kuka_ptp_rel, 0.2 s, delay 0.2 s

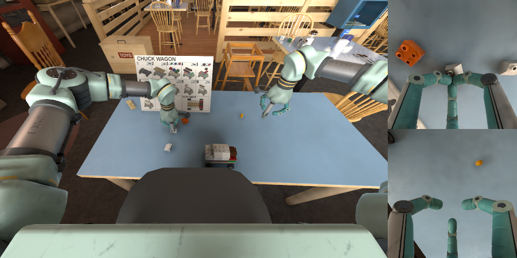R joints 102 51 -107 89 -112 98 -131, 535 -346 849, 0 0 -100, 73 -69 0, 40, tips 0 -28 133, 24 14 133, -25 14 133. L joints 92 23 -113 87 -110 80 -124, 537 115 740, 0 0 -100, -96 -28 0, 4, tips 0 10 133, 9 -5 133, -9 -5 133. Torso joints 254. Base. Head 0 52. Camera 101 -1 1282, 62 0 -79, 0 -100 0

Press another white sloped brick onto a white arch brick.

R: PTP_REL {A1 0.02, A2 0.04, A3 0.00, A4 0.07, A5 -0.01, A6 0.00, A7 0.03}
L: PTP_REL {A1 0.69, A2 0.20, A3 0.10, A4 0.55, A5 0.24, A6 0.47, A7 -0.01}
L: GRIP(0.0)
